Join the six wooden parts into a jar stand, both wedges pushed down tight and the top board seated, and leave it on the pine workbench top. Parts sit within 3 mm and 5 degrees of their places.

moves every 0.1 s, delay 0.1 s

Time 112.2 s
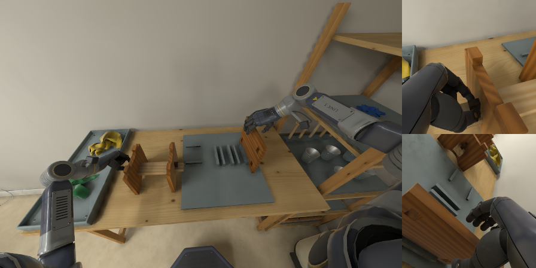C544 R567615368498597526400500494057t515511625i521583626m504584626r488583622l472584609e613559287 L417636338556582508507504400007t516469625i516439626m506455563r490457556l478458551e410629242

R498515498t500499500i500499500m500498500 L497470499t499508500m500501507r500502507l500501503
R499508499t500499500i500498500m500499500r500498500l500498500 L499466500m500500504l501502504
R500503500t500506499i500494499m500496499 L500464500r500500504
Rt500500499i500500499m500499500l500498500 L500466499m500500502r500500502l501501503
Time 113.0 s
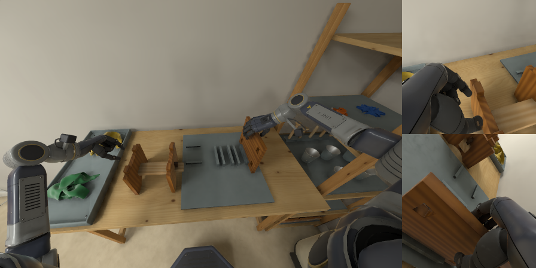C544 R567622368498597526400500494045t515518624i521577625m504578625r488578622l472580609e613562287 L416612338556582508507504400022t515479625i515428626m506456571r490459565l479461558e398620248

Ri500501500 Lm500500502
Rt500502500i500498500m500498500r500497500l500497500 Lm500500502r500501501
Rt500505500i500495500m500495500r500495500l500495500
Ri500495500r500495500l500495500
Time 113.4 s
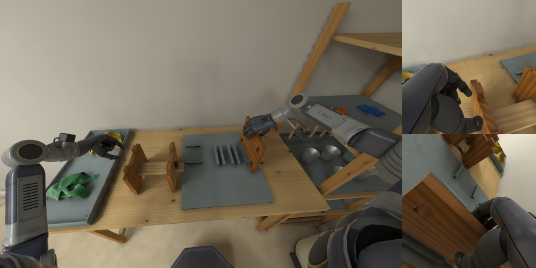C544 R567621368498597526400500494043t515518624i521576625m504577625r488576622l472578609e613562287 L416612338556582508507504400021t515479625i515428626m506457574r490460566l478461560e397620248

Rt500504500i500495500m500495500r500495500l500495500
Rt500504500i500495500m500495500r500495500l500495500
Ri500495500m500495500r500495500l500495500
Rt500504500i500495500m500495500r500495500l500495500
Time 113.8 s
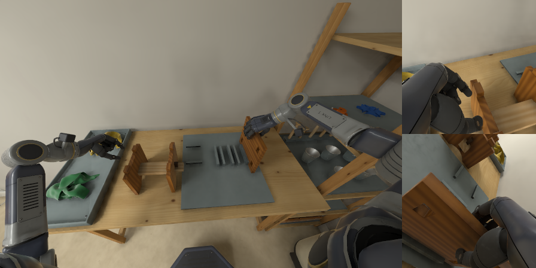C544 R567621368498597526400500494029t515524624i521568625m504569625r488569622l472571609e613562287 L416612338557582508507505400021t515479625i515428626m506457574r490460566l478461560e397620248

Rt500504500i500495500m500495500r500495500l500495500
Rt500504500i500495500m500495500r500495500l500495500
Rt500504500i500495500m500495500r500495500l500495500
Rt500504500i500495500m500495500r500495500l500495500
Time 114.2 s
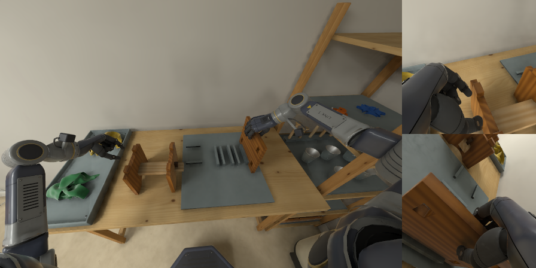C544 R567621368498597526400500494020t515528624i521563626m504564625r488563622l472565609e613562287 L416612338557582508507504400021t515479625i515428626m506457574r490460566l478461560e397620248

Rt500504500i500494500m500495500r500495500l501495500
R500499499t499500500i500499500m500495500r500494500l501495500
Rt500506498i500497499m500499499r500499499l500495500
Rt502525491i499489495m500496497r500497499l500497500
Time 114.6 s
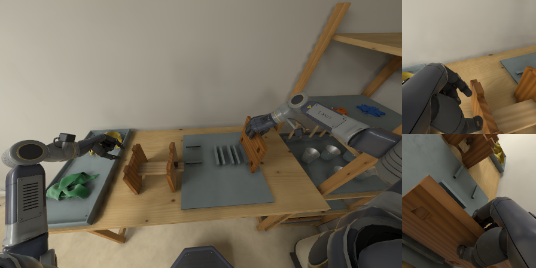C544 R567621368498597526400500494016t515528625i521559626m504559626r487558622l473558609e613562287 L416612338557582508507505400021t515479625i515428626m506457574r490460566l478461560e397620248

Rt505540481i499481491m500492495r501495498
Rt506544476i499478489m500490495r501494498l501497499
Rl501496499
Rt505542477i499477489m501489495r500494497
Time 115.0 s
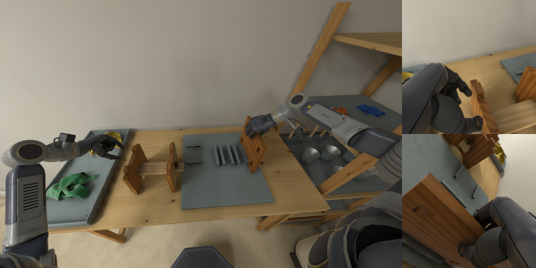C544 R567621368498597526400500494012t515532624i519558625m503559624r488559622l472558609e613562287 L416612338556582508507504400021t515479625i515428626m506457574r490460566l478461560e397620248

hold
R499498499
R499493499
R500486498
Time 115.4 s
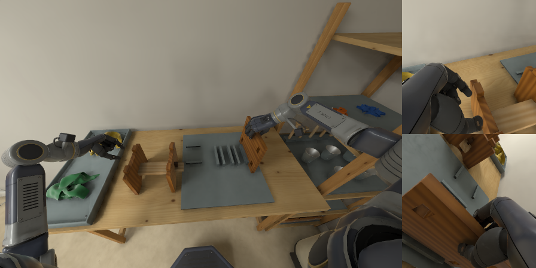C544 R567621368499597525400500494012t516532624i520558625m504559625r487558621l473558609e613561287 L416612338556582508507504400021t515479625i515428626m506457574r490460566l478461560e397620248

R499476498
R499471498
R499471498
R499472498
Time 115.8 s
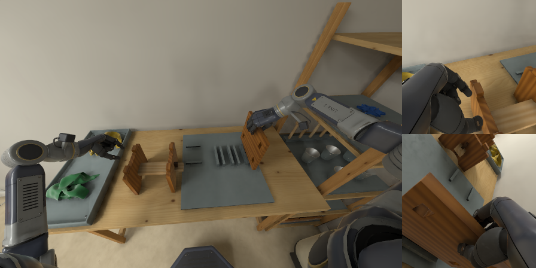C544 R567612368498597526400500494011t517532624i520559625m504559624r487557621l473556609e613557287 L416612338556582508507504400021t515479625i515428626m506457574r490460566l478461560e397620248

R499481498 L500500499
Rt502541478i499474488r501497499l499499500
hold
hold
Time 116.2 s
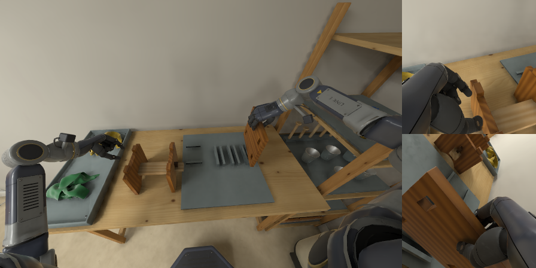C544 R566606368498597526400500494011t518533624i521560625m504559625r487557621l473555609e613554286 L416612338556582508507504400021t515479625i515428626m506457574r490460566l478461560e397620248

R488497500504497497500t501541478l500501500 L495494498
R475496502508493493500 L490489497
R467494503510491490500 L487486497
R465494503510491489500t500540478l501498500e488492513 L486485497
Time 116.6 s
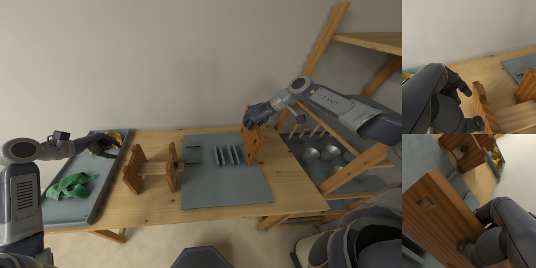C544 R558605370505594535401510486011t519533624i522560626m504559625r488557621l472556609e610550289 L412608338556582508507505400021t515479625i515428626m506457574r490460566l478461560e395618248

R464494503511490490500e487497515 L487485497
R464495503511490490500e486500516 L488485498
R464495503511490489500t499540478l500500499e484500518 L490487497
R463495502512490489500 L491489497
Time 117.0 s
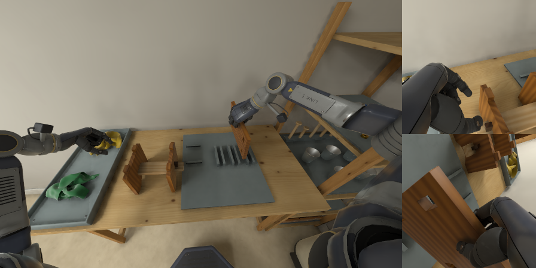C544 R544604372512587549407527476011t519533624i522560626m504559625r488557621l473555609e606549294 L408602337556582508507504400021t515479625i515428626m506457574r490460566l478461560e391614250

R463495502512490489500 L492490498
R463495501511490489500 L493491498
R464494499511490489500e476490516 L494492498
R465495497512490489500t498540478l501499500e477498516 L495493498
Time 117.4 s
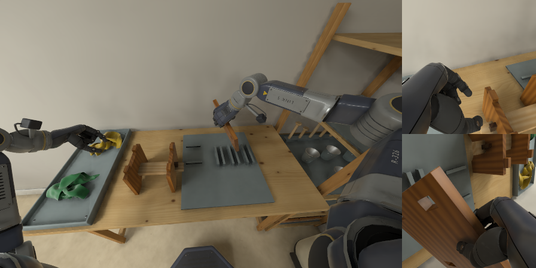C544 R526602375518572567419550468011t518533624i522560626m504559625r488557621l472556609e595544303 L404598337557582508507504400021t515479625i515428626m506457574r490460566l478461560e389610251

R465497494512490490500e476497515 L498495498
R465499492511490490500
R466499490511490489500
R467499487512490489500
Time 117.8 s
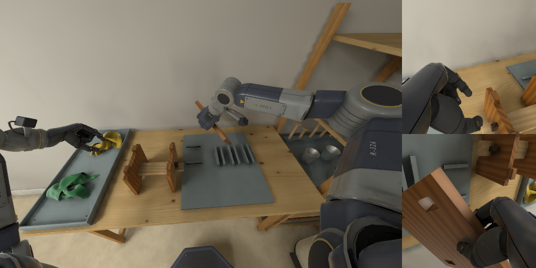C544 R512602373518559579432565466011t518533624i522560626m504559625r488557621l473555609e587543308 L403597337557582508507504400021t515479625i515428626m506457574r490460566l478461560e388610251

R468499484512490489500
R469500482512490489500t497540478
R469501481512490489500
R468502479511490489500e466502509
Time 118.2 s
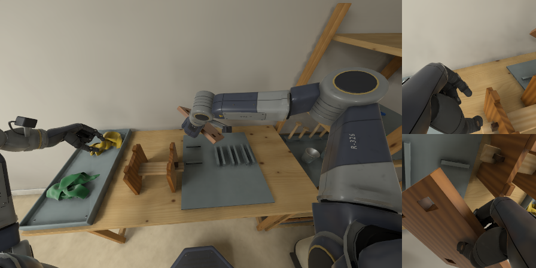C544 R497602368513542590450581470011t518533624i522560626m504559625r488557621l473555609e573537312 L403597337557582508507504400021t515479625i515428626m506457574r490460566l478461560e388610251

R468503476511490489500e466509510
R469504473511490489500e463506507
R470504470512490489500
R469504468512490489500
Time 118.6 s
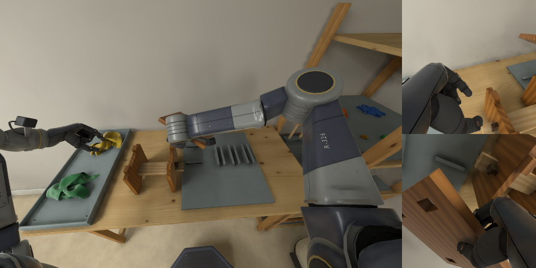C544 R480603356503523597472594479011t517533624i522560626m504559625r488557621l473555609e553538315 L403597337557582508507504400021t515479625i515428626m506457574r490460566l478461560e388610251

R468504466512490489500
R468504465512490489500t496540478l501499500
R469504466512490489500
R470504467512490489500
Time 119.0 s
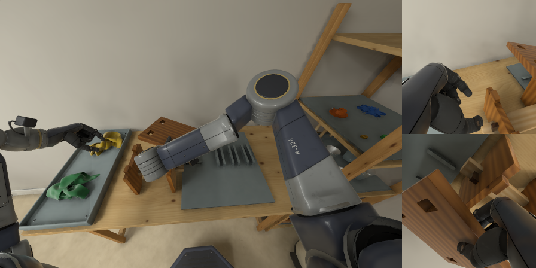C544 R464605342490506599491599493011t517533624i522560626m504559625r488557621l473555609e532540314 L403597337557582508507504400021t515479625i515428626m506457574r490460566l478461560e389609251

R471504467512490489500
R472505467512491489500
R476506470511492490500e461508481
R481508476509493492500e469508483
